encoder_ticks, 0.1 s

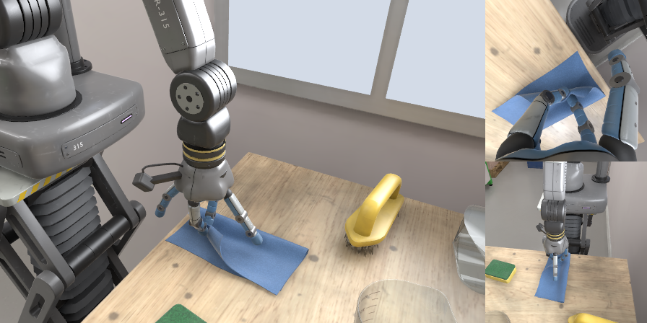R joints 1 42 117 -1 22 -96, 356 -5 24, -1 -1 -100, -10 99 0, 0, tips 0 -4 124, 79 0 120, 0 9 124, -87 0 116. Torso joints 340. Camera 615 -415 455, -37 76 -54, 89 45 3
2057,2525,3377,2040,2298,957,0,0,-4,124,79,0,120,0,9,124,-87,0,116,340

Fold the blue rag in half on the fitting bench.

2057,2525,3377,2040,2298,956,0,0,-8,123,88,0,114,0,9,122,-91,0,113,340
